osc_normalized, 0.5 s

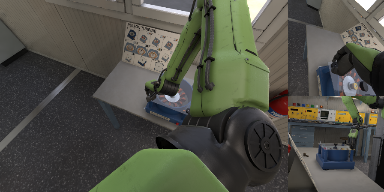R 373 -294 176, -4 -1 -100, 98 -21 -4, 17, tips 15 30 124, 24 61 125, 6 63 125, -10 43 56. Base. Head -37 57. Camera 106 -41 747, 43 -33 -84, -61 -80 0

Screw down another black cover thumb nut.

[0.000, 0.000, 0.000, 0.000, 0.000, 0.000, 0.56, -0.008, -0.117, 0.033, 0.014, 0.077, 0.024, 0.002, 0.066, 0.026, 0.000, 0.000, 0.000, 0.000, 0.000, 0.000, 0.000, 0.000]
